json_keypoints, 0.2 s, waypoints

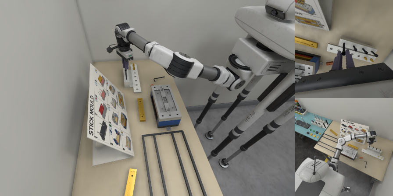R 789 -261 1022, 0 0 -100, 49 -87 0, 12. Base. Camera 813 497 1564, -16 -65 -74, -98 18 5
{"arm": {"points": [788.8, -260.8, 1142.3, 780.8, -247.1, 1022.2, 796.4, -275.2, 1022.3]}, "base": [0.0, 0.0, 0.000]}

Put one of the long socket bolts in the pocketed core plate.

{"arm": {"points": [789.0, -261.1, 1149.3, 783.8, -252.5, 1029.3, 793.5, -270.0, 1029.3]}, "base": [0.1, -0.1, 0.000]}
